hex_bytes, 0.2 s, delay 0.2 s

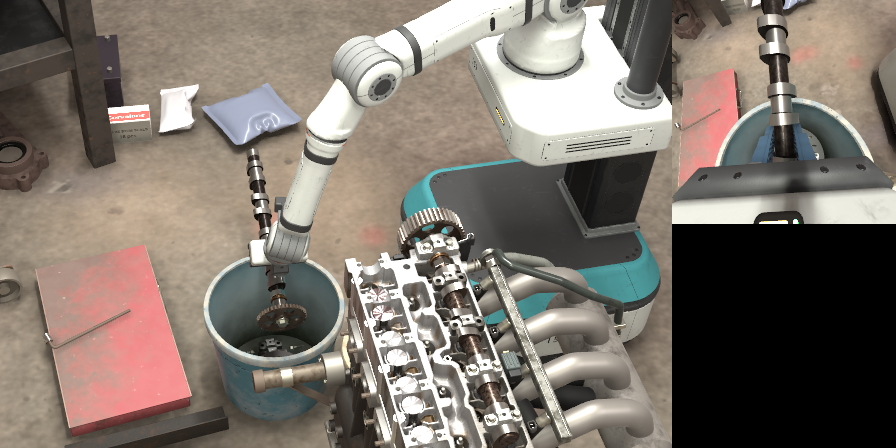R -85 1715 1533, -18 83 53, 98 8 20, 25. Camera 2031, 2 72 69, 100 -3 0

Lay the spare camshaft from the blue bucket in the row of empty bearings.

9147D765A8887B36F0FED
